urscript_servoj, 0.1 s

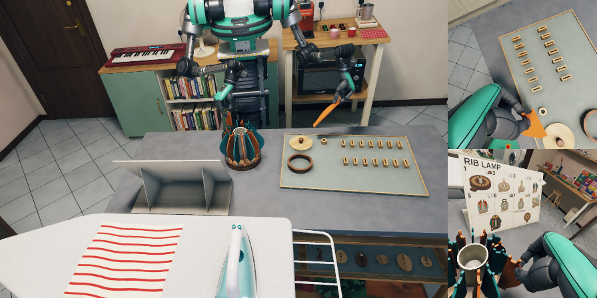R joints 33 18 -54 104 -5 -107 107, 474 -75 988, 23 12 -97, 56 -83 3, 0, tips 16 40 123, 16 54 124, 7 45 63, -10 43 56, -22 41 51. L joints 11 21 23 101 20 -105 79, 442 418 990, 25 -58 -78, -5 -81 59, 0, tips 15 -41 124, 17 -54 125, 6 -45 63, -10 -43 56, -22 -42 51. Torso joints 404. Base. Camera 1655 85 1764, -76 -13 -63, -6 99 -13
servoj([0.5719, 0.3118, -0.9448, 1.8116, -0.0931, -1.8671, 1.8617]) # right
rq_move(255) # right
set_thumb([0.016, 0.040, 0.123]) # right
set_index([0.016, 0.054, 0.124]) # right
set_middle([0.007, 0.045, 0.063]) # right
set_ring([-0.010, 0.043, 0.056]) # right
set_little([-0.022, 0.041, 0.051]) # right
servoj([0.1930, 0.3730, 0.3944, 1.7541, 0.3527, -1.8254, 1.3711]) # left
rq_move(255) # left
set_thumb([0.015, -0.041, 0.124]) # left
set_index([0.017, -0.054, 0.125]) # left
set_middle([0.006, -0.045, 0.063]) # left
set_ring([-0.010, -0.043, 0.056]) # left
set_little([-0.022, -0.042, 0.051]) # left
set_torso([0.404])
set_base([0.000, 0.000, 0.0000])

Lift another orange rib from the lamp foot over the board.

servoj([0.5314, 0.3695, -0.9282, 1.9353, -0.0898, -1.9240, 1.8528]) # right
set_thumb([0.016, 0.047, 0.120]) # right
set_index([0.017, 0.047, 0.121]) # right
set_ring([-0.010, 0.044, 0.055]) # right
set_little([-0.021, 0.041, 0.051]) # right
servoj([0.1926, 0.3727, 0.3943, 1.7556, 0.3523, -1.8268, 1.3719]) # left
set_thumb([0.018, -0.052, 0.120]) # left
set_index([0.018, -0.044, 0.121]) # left
set_middle([0.006, -0.045, 0.062]) # left
set_ring([-0.011, -0.043, 0.056]) # left
set_base([0.000, 0.000, 0.0003])
